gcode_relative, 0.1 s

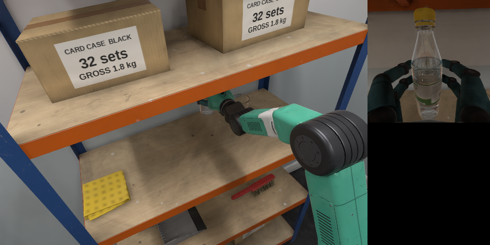R 534 -498 226, 71 -71 -1, -71 -71 0, 51, tips 18 -36 146, 18 31 146, -18 31 146, -18 -36 146. Camera 272 243 691, 36 -69 -62, -92 -37 -12

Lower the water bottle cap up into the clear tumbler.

G91 G1 X-11.0 Y-19.3 Z0.3 A0.0 B0.0 C-1.6 S35.7
